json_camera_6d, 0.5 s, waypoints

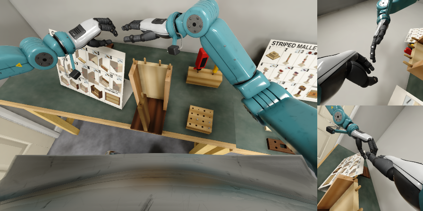R -50 -203 492, -32 33 89, -75 -66 -3, 32, tips 68 93 82, 23 139 101, 4 141 114. L -171 -246 497, 42 -26 87, -62 62 48, 21, tips 15 -29 124, 21 -65 126, 4 -65 126. Base. Head 0 62. Camera 1478, 0 -47 -88
{"right": {"position": [-0.050, -0.203, 0.492], "rotation": [-0.571, 0.678, -0.463, -0.754, -0.656, -0.030], "gripper": 0.032, "thumb": [0.068, 0.093, 0.082], "index": [0.023, 0.139, 0.101], "middle": [0.004, 0.141, 0.114]}, "left": {"position": [-0.171, -0.246, 0.497], "rotation": [0.668, 0.737, -0.101, -0.617, 0.625, 0.478], "gripper": 0.021, "thumb": [0.015, -0.029, 0.124], "index": [0.021, -0.065, 0.126], "middle": [0.004, -0.065, 0.126]}, "base": [0.000, 0.000, 0.000], "head": [0.000, 1.084]}

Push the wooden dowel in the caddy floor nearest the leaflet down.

{"right": {"position": [-0.050, -0.203, 0.492], "rotation": [-0.571, 0.678, -0.463, -0.754, -0.656, -0.030], "gripper": 0.000, "thumb": [0.043, 0.067, 0.089], "index": [0.016, 0.056, 0.127], "middle": [0.005, 0.048, 0.098]}, "left": {"position": [-0.171, -0.246, 0.497], "rotation": [0.668, 0.737, -0.101, -0.617, 0.625, 0.478], "gripper": 0.021, "thumb": [0.015, -0.029, 0.124], "index": [0.021, -0.065, 0.126], "middle": [0.004, -0.065, 0.126]}, "base": [0.000, 0.000, 0.000], "head": [0.001, 1.083]}
